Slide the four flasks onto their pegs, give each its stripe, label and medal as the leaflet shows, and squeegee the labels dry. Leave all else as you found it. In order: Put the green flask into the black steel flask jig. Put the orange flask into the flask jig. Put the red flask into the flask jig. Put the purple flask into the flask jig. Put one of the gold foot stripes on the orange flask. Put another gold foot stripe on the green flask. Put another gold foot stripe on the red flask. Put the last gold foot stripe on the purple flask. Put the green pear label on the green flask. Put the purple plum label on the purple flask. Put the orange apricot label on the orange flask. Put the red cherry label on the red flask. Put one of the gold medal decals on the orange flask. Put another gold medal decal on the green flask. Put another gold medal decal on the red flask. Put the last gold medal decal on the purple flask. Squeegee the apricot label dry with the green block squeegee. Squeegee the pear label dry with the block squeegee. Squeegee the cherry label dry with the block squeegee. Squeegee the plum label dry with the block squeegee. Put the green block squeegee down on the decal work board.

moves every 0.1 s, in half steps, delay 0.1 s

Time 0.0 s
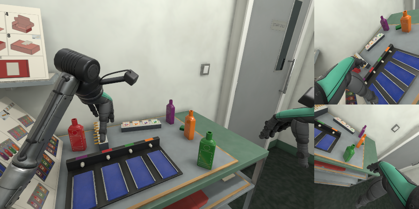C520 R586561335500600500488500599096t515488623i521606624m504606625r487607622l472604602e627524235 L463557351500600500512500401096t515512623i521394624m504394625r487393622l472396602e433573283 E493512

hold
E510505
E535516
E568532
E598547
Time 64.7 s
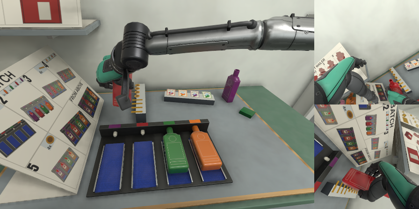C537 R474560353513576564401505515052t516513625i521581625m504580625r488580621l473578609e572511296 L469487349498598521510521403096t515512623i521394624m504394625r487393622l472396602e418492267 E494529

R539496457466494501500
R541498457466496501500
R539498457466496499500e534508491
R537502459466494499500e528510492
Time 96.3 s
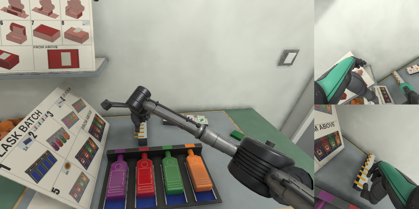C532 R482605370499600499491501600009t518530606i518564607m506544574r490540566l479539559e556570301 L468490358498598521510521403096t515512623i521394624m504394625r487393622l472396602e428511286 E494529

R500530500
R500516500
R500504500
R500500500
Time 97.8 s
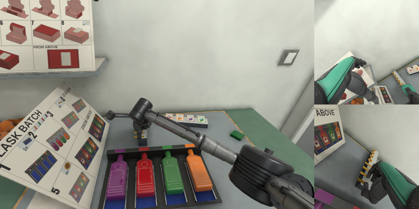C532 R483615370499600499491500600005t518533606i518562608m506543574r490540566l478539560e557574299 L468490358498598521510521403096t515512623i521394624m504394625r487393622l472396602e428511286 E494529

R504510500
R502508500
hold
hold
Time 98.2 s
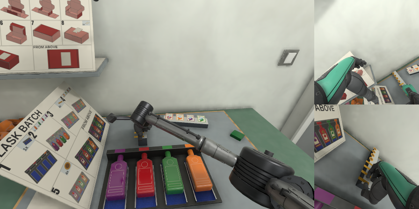C532 R483618371499600499491500600006t518532607i518562608m506543574r490540566l478539560e557575298 L468490358498598521510521403096t515512623i521394624m504394625r487393622l472396602e428511286 E494529

hold
R500500500
hold
R500502500
R500502500
R500502500
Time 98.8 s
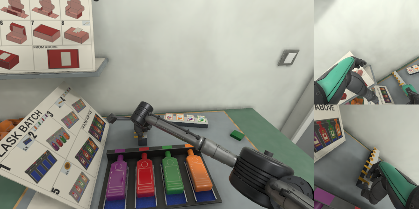C532 R483618371499600499491500600006t518532607i518562608m506543574r490540566l478539560e557575298 L468490358498598521510521403096t515512623i521394624m504394625r487393622l472396602e428511286 E494529

R500502500
hold
R500502498
R500502498
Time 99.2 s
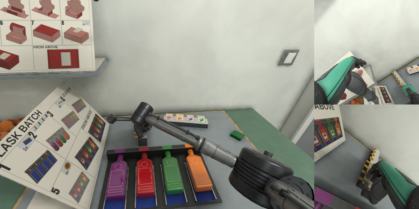C532 R483619371499600499491500600006t518532607i518562608m506543574r490540566l478539560e557576298 L468490358498598521510521403096t515512623i521394624m504394625r487393622l472396602e428511286 E494529

hold
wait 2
R500502500
hold
R500502500
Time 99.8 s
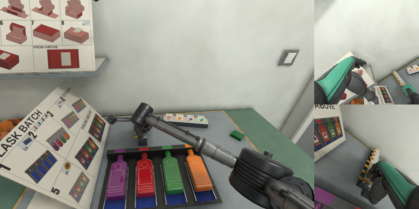C532 R483619371499600500491500600006t518532607i518562608m506543574r490540566l478539560e557576298 L468490358498598521510521403096t515512623i521394624m504394625r487393622l472396602e428511286 E494529

R500502500
R500504500i500501500
hold
R500502498
hold
R500502500
Ri499500501
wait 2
Rt500505500i501495501
hold
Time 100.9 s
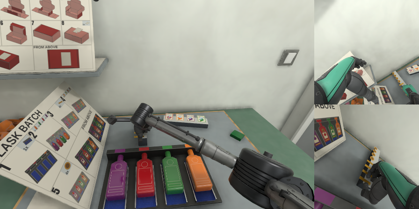C532 R483619371499600500491500600006t518532607i518562608m506543575r490540566l478539560e557576298 L468490358498598521510521403096t515512623i521394624m504394625r487393622l472396602e428511286 E494529

Ri501495500
Rt500501500i500495500
Rt500497500i500495500
Ri500495500
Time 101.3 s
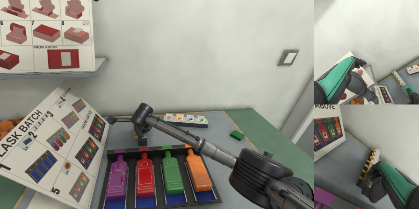C532 R483619371499600500491500600000t518536607i519555608m506543575r490540566l478539560e557576298 L468490358498598521510521403096t515512623i521394624m504394625r487393622l472396602e428511286 E494529

Rt500499499i500499499
Rt500504498i500498498m500500497r500500498l501500498
Rr500500497l501500497
Ri500497499m500500497r500500497
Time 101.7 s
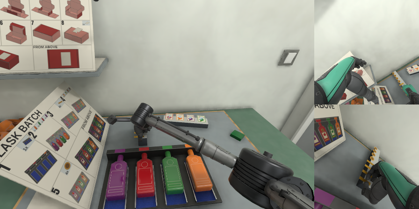C532 R483620371499600499491500600000t518535606i519553606m506543573r490540565l479539559e557576298 L468490358498598521510521403096t515512623i521394624m504394625r487393622l472396602e428511286 E494529

Rt500503499i500498500m500500497r500500497l501500497
Rm500500497r500500497
Rt500503499i500499500m500500497r500500497l500500498
R502496500i500499500m500500497r500500497l500500498
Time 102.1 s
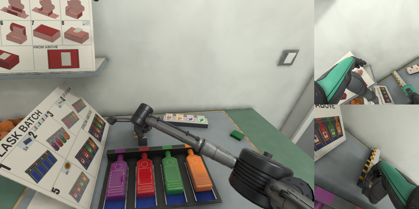C532 R483620371499600500491500600000t517537606i519551606m507543569r490540561l479539556e557576298 L468490358498598521510521403096t515512623i521394624m504394625r487393622l472396602e428511286 E494529

R502492500m500500497l500501498
R500490502t500503499i500498500m500500497r500501498
R500492500m500501498l500501499
R500500498m500501498l500501499
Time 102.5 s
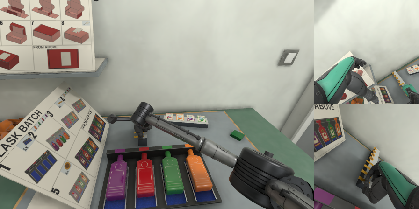C532 R484618371499600499491500600000t517538605i519550606m507544566r490540559l479540553e557576298 L468490358498598521510521403096t515512623i521394624m504394625r487393622l472396602e428511286 E494529

Rt501503499i501498499r499501499l500501499
R500502500
Rr500501499
Ri500497499r500501499
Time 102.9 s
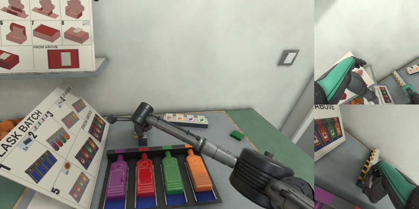C532 R484619371499600499491500600000t518539605i520550607m507545564r490541558l478541552e557576298 L468490358498598521510521403096t515512623i521394624m504394625r487393622l472396602e428511286 E494529

Ri500498499
R494498498t500501500i500501500m500499503r500500502l501500502
R490498498t500497501i499507501m500499507r500499504l500499502
R490498498t500494501i499510501m500499509r500499507l500499504
R492500500i498509501r500499506
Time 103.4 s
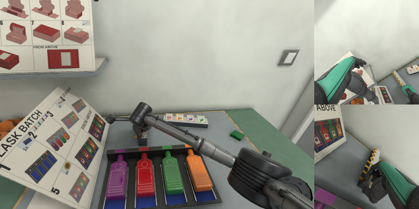C532 R482618370499600499491501600000t518538606i520554607m507543569r490541560l479541554e556576298 L468490358498598521510521403096t515512623i521394624m504394625r487393622l472396602e428511286 E494529

R490498500m499500504r500499505
R490496498r500500502l500500502
R492498498r500500501
R494500500l500500502
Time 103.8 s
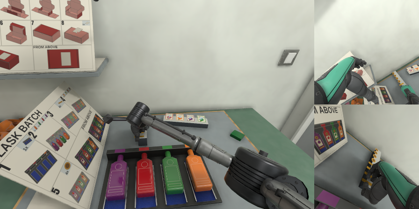C532 R480618370499600499491501600004t518533606i518561608m506543574r490540566l478540557e554575298 L468490358498598521510521403096t515512623i521394624m504394625r487393622l472396602e428511286 E494529

hold
Rl501499502
R500498498
hold
hold
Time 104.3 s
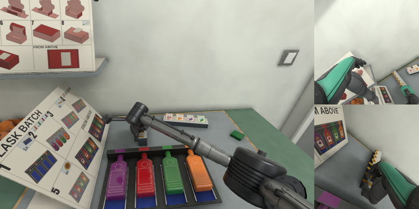C532 R480618370499600499491500600004t518533606i518561608m506543574r490540566l479539560e554575298 L468490358498598521510521403096t515512623i521394624m504394625r487393622l472396602e428511286 E494529

hold
R500502500
R500504500
R500504500
R500504500
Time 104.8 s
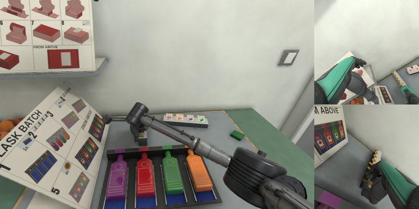C532 R480619370499600499491500600004t518533606i518561608m506543574r490540566l479539560e553575298 L468490358498598521510521403096t515512623i521394624m504394625r487393622l472396602e428511286 E494529

R500506500
R500506500
R500504500
R500504498
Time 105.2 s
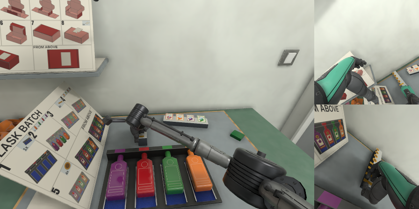C532 R480620370499600500491500600004t518533606i518561608m506543574r490540566l479539560e553576298 L468490358498598521510521403096t515512623i521394624m504394625r487393622l472396602e428511286 E494529

hold
R500500500
hold
hold
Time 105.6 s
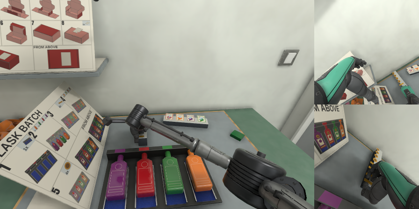C532 R479620370499600500491500600004t518533606i518561608m506543574r490540566l479539560e553576298 L468490358498598521510521403096t515512623i521394624m504394625r487393622l472396602e428511286 E494529

hold
hold
hold
Rt500501500i500498500
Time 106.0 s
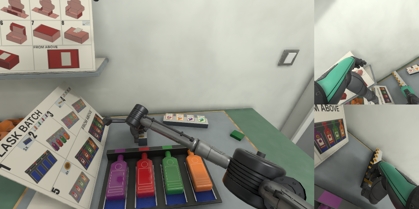C532 R479620370499600500491500600004t518533606i518561608m506543574r490540566l479539560e553576298 L468490358498598521510521403096t515512623i521394624m504394625r487393622l472396602e428511286 E494529

Rt500505500i500495500
hold
Ri501495500
Ri501495500
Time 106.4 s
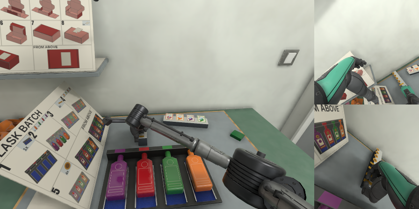C532 R479620370499600500491500600000t518537607i518557608m506543574r490540566l479539560e553576298 L468490358498598521510521403096t515512623i521394624m504394625r487393622l472396602e428511286 E494529

Rt500501500i501495500
Rt500498499i500499499
Rt500502497i500497497m500500498r500500498l500500498
Rm501500497r500500497l500500497
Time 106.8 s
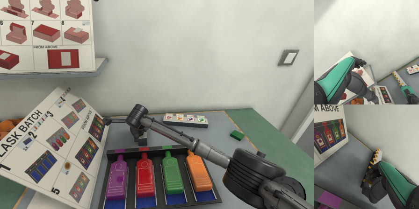C532 R479620370499600500491500600000t518536607i519555608m506543574r490540566l479539560e553576298 L468490358498598521510521403096t515512623i521394624m504394625r487393622l472396602e428511286 E494529

Rt501505498i501496498
Rt501504499m500500497r500500497l501500497
Rm500500497r500500497
Rt500503499i500497499m500500497l500500498
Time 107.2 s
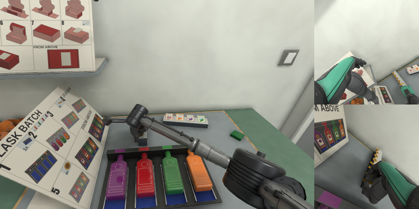C532 R479620370499600500491500600000t518536606i519554608m506543570r490540562l479539556e553576298 L468490358498598521510521403096t515512623i521394624m504394625r487393622l472396602e428511286 E494529

Rt500502499i500498499m500500497r500501497l500501498
Rm500501498r500501498
hold
Rr500501500
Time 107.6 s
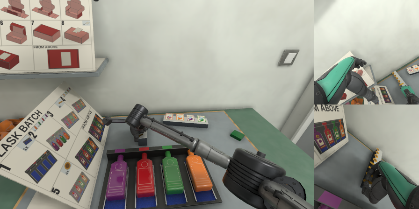C532 R479620370499600500491500600000t518536606i519554608m506544567r490541559l479540554e553576298 L468490358498598521510521403096t515512623i521394624m504394625r487393622l472396602e428511286 E494529

hold
hold
R502496500
R502492500
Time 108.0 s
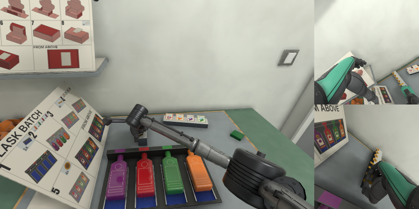C532 R479620370499600500491500600000t518536606i519554608m506544567r490542560l479540554e553576298 L468490358498598521510521403096t515512623i521394624m504394625r487393622l472396602e428511286 E494529

R500488500
R500486500
R500486500
R502486500
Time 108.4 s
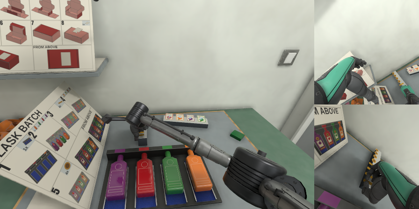C532 R480618370499600499491501600000t518536606i519554608m506544567r490542560l479540554e553575298 L468490358498598521510521403096t515512623i521394624m504394625r487393622l472396602e428511286 E494529

R500486500
R500486500
R500486500
R500486500
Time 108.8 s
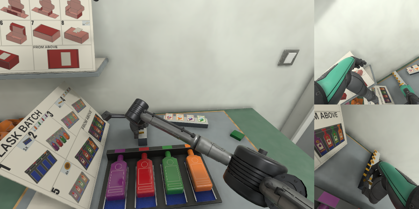C532 R480615370499600500491500600000t518536606i519554608m506544567r490542560l479540554e554574298 L468490358498598521510521403096t515512623i521394624m504394625r487393622l472396602e428511286 E494529

R500486498
R498488498
R500488498
R500490500
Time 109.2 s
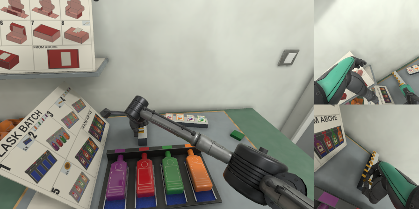C532 R480612370499600500491500600000t518536606i519554608m506544567r490542560l479540554e554574299 L468490358498598521510521403096t515512623i521394624m504394625r487393622l472396602e428511286 E494529

R500494500
hold
hold
hold
R500492500e494502494 L500494498
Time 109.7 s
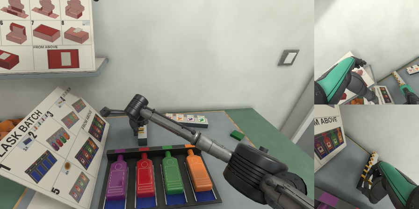C532 R480611370499600499491500600000t518536606i519554608m506544567r490542560l479540554e554573299 L468490358498598521510521403096t515512623i521394624m504394625r487393622l472396602e428511286 E494529

R500478500e484504484 L500478496e518496508
R500462500e474498474 L500460496e530488511
R500454498502500500500e471488469 L502454498e532476509
R500454498e471480469 L502454498e526472504
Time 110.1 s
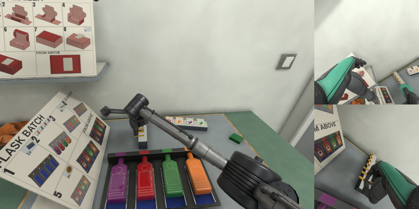C531 R479610372499600499491500600000t518536606i519554608m506544567r490542560l479540554e550579297 L468489359498598521510521403096t515512623i521394624m504394625r487393622l472396602e432514289 E494529

R500464498e471478471 L502464500e522476506
R500480500e472490473 L500480504e520490506
R500496502e478504482 Le516504506
R500506500e488510492
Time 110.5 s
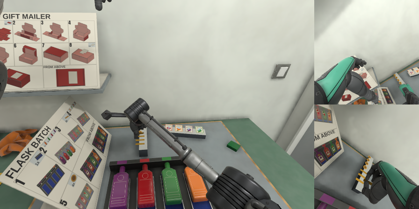C530 R479612374499600500491500600000t518536606i519554608m506544567r490542560l479540554e544584294 L468491362498598521510521403096t515512623i521394624m504394625r487393622l472396602e437518292 E494529

R500500500500500500500 L500500502
hold
hold
R512502488
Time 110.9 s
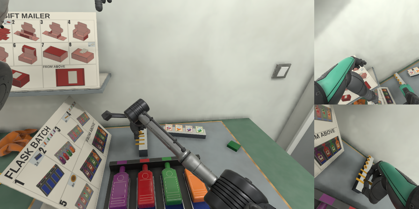C530 R479612374499600500491500600000t518536606i519554608m506544567r490542560l479540554e543584292 L468491362498598521510521403096t515512623i521394624m504394625r487393622l472396602e438519292 E494529

R524506478500500502500
R537506471e552524491
R549506465500502504500e568522491
R557510457e576524483
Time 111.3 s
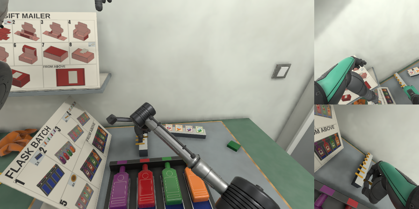C530 R485613369498600500491499600000t518536606i519554608m506544567r490542560l479540554e549588291 L468491362498598521510521403096t515512623i521394624m504394625r487393622l472396602e438518292 E494529

R559512453498500504500e575528473
R561512453498500506500t500503499i500497499m500500501l500500501e571530465
R561512455500500506500m499500500e569528461
R561514453500500504500t500504498i500496498m500500499r499500499l500500499
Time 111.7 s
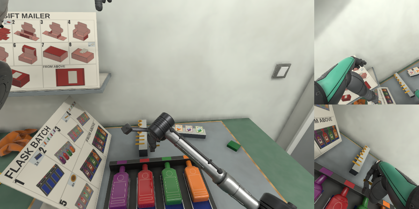C530 R498616359494600501492499600000t518537606i519554608m506544567r490542560l479540554e565594285 L468491362498598521510521403096t515512623i521394624m504394625r487393622l472396602e438518292 E494529

R561514453498500504500m500500498
R563512453498500506500i501495498r500501498l500501498
R563512455500502506500
R561512453500502504500m500500499r500501499
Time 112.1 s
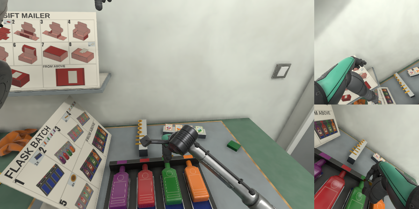C530 R511619348490599501492498600000t518537606i519554608m506544566r490542558l478541553e580599274 L468491362498598521510521403096t515512623i521394624m504394625r487393622l472396602e438518292 E494529

R559512451498500504500
R561512451498500506500
R561514451
R559512453500500504500
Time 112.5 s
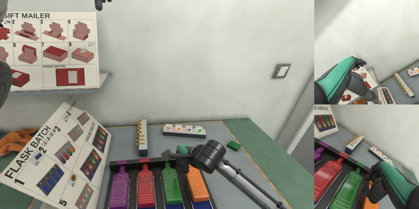C530 R524622338486599501493498600000t518537606i519553609m506544565r490543558l478541552e594599261 L468491362498598521510521403096t515512623i521394624m504394625r487393622l472396602e438518292 E494529

R555512457500502504500t500504499
R547516461500502504500t500503500e555466449
R537518465t500502500
R521522468m500500502r500499501l500499501
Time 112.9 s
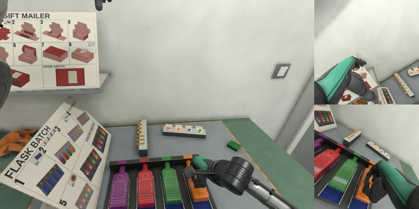C530 R535625329483599502494497600000t517539606i519551607m506544565r490543558l478541552e607593249 L468491362498598521510521403096t515512623i521394624m504394625r487393622l472396602e438518292 E494529

R507524472r500499502
R500522480498500500500m500500502l500499502
R500516486m500500502
R500508494r500500501l501500501
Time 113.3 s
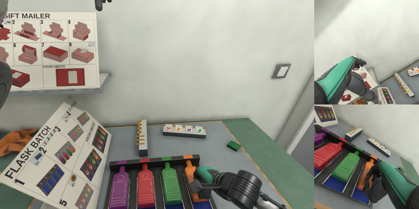C530 R537630323483599501494498600000t517539606i519551607m506544567r490541560l478540554e611590242 L468491362498598521510521403096t515512623i521394624m504394625r487393622l472396602e438518292 E494529

R500502498
hold
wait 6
R500502502
R500504504500504500500
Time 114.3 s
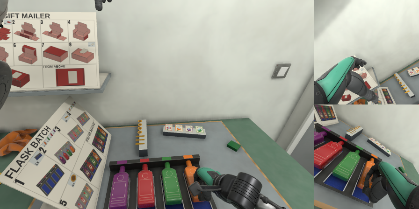C530 R537631323483599501494498600000t517539606i519551607m506544568r490541560l479540555e611590242 L468491362498598521510521403096t515512623i521394624m504394625r487393622l472396602e438518292 E494529

R502504504
R502502502500504500500
R502502502502504498500
R500504504502504498500
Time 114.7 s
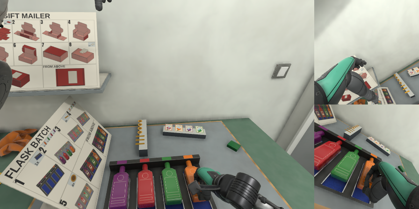C530 R537631323483599502497498600000t517539606i519551607m506544568r490541560l479540555e610591242 L468491362498598521510521403096t515512623i521394624m504394625r487393622l472396602e438518292 E494529

R500504504500504500500
R502504504500504500500
R502504502500504498500
R500502500
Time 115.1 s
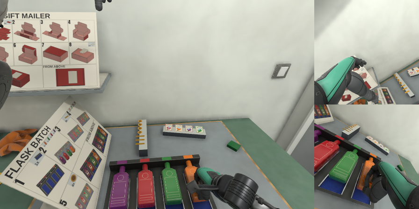C530 R537632324484599503500497600000t517539606i519551607m506544568r490541560l479540555e609592242 L468491362498598521510521403096t515512623i521394624m504394625r487393622l472396602e438518292 E494529

R498500500500502500500
hold
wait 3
R502500500
R502500498
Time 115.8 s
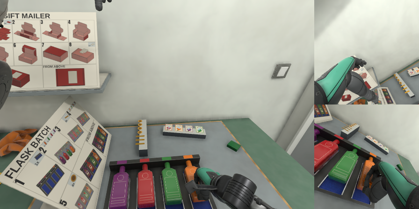C530 R537633324484599503501497600000t517539606i519551607m506544568r490541560l479540555e608593242 L468491362498598521510521403096t515512623i521394624m504394625r487393622l472396602e438518292 E494529

hold
R500500498
hold
hold
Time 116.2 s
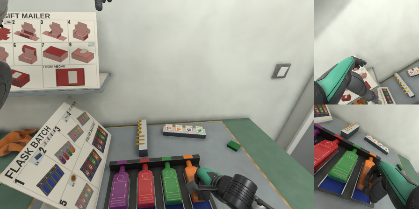C530 R537633324484599503501497600000t517539606i519551607m506544568r490541560l479540555e609593241 L468491362498598521510521403096t515512623i521394624m504394625r487393622l472396602e438518292 E494529

R500500498
hold
R500502496
hold
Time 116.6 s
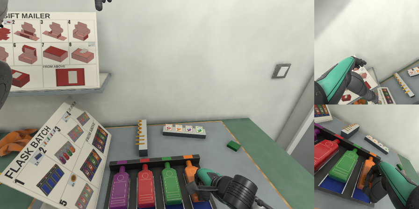C530 R537633324484599503501497600000t517539606i519551607m506544568r490541560l479540555e609593241 L468491362498598521510521403096t515512623i521394624m504394625r487393622l472396602e438518292 E494529

hold
hold
hold
hold
